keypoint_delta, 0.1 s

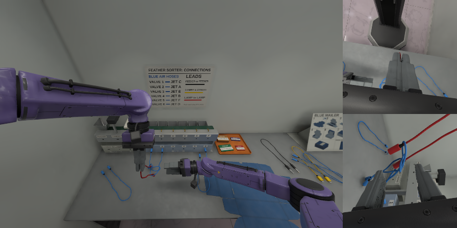R -20 609 300, -98 17 4, -17 -99 0, 51. L -104 378 196, 0 86 -50, -100 0 -1, 3. Base. Head 0 38. Camera 786, 0 62 79, 100 0 0

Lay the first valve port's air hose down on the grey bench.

R489502500500500500500500500 L500500500505499499496499499 B500500500 E500500
